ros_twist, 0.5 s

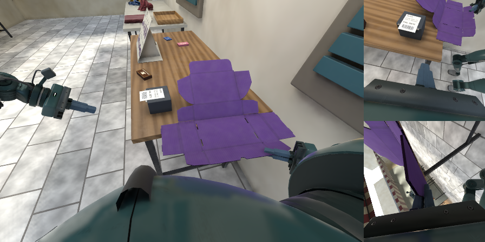R 256 -387 807, 63 74 -26, -42 4 -91, 3. L 538 218 907, 8 -75 -66, -100 -5 -7, 0. Base. Head -14 49. Camera 105 -19 1254, 64 -16 -75, -25 -97 0

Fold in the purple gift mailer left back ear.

right_twist: {linear: {x: 0.027, y: 0.170, z: 0.000}, angular: {x: 0.00, y: 0.00, z: 0.22}}
right_gripper: {position: 0.000}
left_twist: {linear: {x: 0.000, y: 0.000, z: 0.000}, angular: {x: 0.00, y: 0.00, z: 0.00}}
left_gripper: {position: 0.000}
cmd_vel: {linear: {x: 0.000, y: 0.000}, angular: {z: 0.000}}
head: {pan: 0.00, tilt: 0.00}
